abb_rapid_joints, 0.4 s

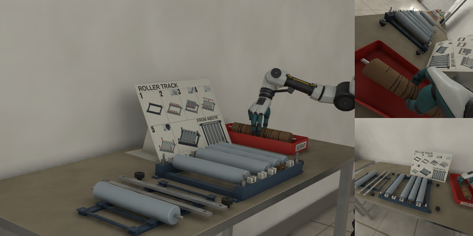R joints 24 32 82 58 -90 -57, 488 -373 60, -5 -7 -100, 55 83 -9, 41, tips 15 18 124, 24 75 125, 6 75 126, -10 42 56, -22 41 51. Torso joints 430. Base. Camera 727 1868 532, 5 -98 -19, -100 -6 5
MoveAbsJ [24.3,31.9,81.9,57.8,-90.4,-56.6], vmax, fine, tool0;
g_MoveTo 41.2;
Set_thumb [14.6,18.5,124.4];
Set_index [23.5,74.7,125.5];
Set_middle [5.7,74.7,125.6];
Set_ring [-9.8,42.3,56.1];
Set_little [-21.8,41.3,50.9];
Set_torso [429.7];
Set_base [0.0,0.0,0.0];

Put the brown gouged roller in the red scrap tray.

MoveAbsJ [24.1,31.0,79.9,56.9,-89.0,-58.3], vmax, fine, tool0;
g_MoveTo 26.4;
Set_thumb [17.9,53.5,113.1];
Set_index [21.8,56.5,121.3];
Set_middle [5.7,56.7,119.6];
Set_ring [-10.8,43.3,56.1];
Set_little [-21.5,41.3,50.9];
Set_base [-0.1,-0.2,0.0];
